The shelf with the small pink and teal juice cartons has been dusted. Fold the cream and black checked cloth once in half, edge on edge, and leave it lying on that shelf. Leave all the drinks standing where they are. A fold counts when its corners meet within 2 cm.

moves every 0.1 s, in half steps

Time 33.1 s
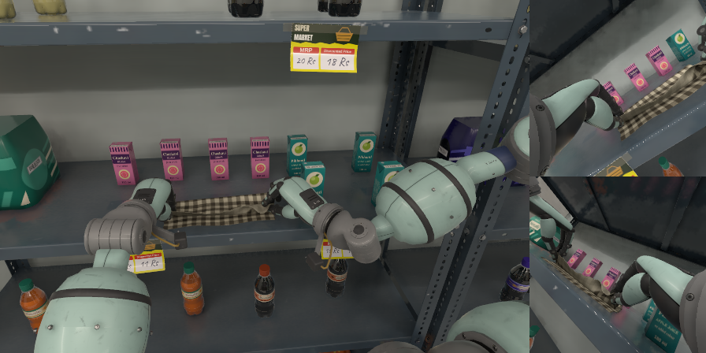C529 R501595398448559562462419545000t514539626i521552626m504551626r487550622e610553372 L451596393499581559501559419000t513459625i521448626m504449625r488450622e456614273

R501492498502500501500t501501498i499503499m501504499r500505500 L500492500t502503500i500496500m500496500r500495500
R501492496t501501499m501502500r500502500 L501492498t502502500i500498500r500498500
R503494492t501497499i500504499m501506500r500505500 L499494492t502506500i500495500m500495500r500495500
R508494486t501498500m500502501r500502500 L496494482t500501500i500499500m500499500r500499500
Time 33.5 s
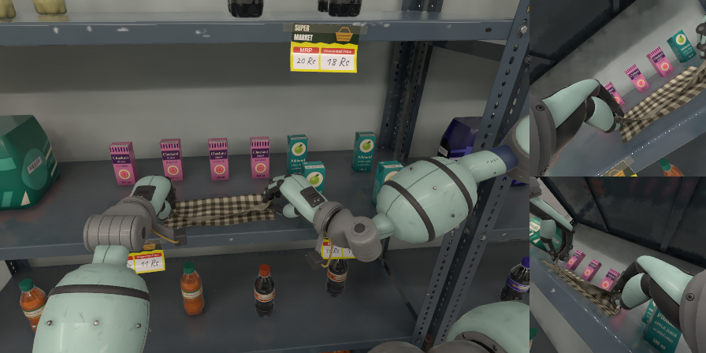C529 R501594397447558562462419544000t515540624i521555625m505555625r487554622e610552372 L451595393499581559501559419002t516462624i521444625m504445625r488445622e456613274

R516494477t500495500i500505500m499504500r500505500 L494494472t500503500i500497500m500497500r500497500
R521492471i500502501r500503500e513504510 L493494467t499501500i500500499m500499500r500499500
R519490466502500501500t499494501i500504501m500505500r500506500 L493492461496500499500t499504500i500496500m500495500r500495500
R519486464503500502500t500498500i500501500m500502500r500502500 L493488461493502499500t500501500i500499500m500499500r500499500
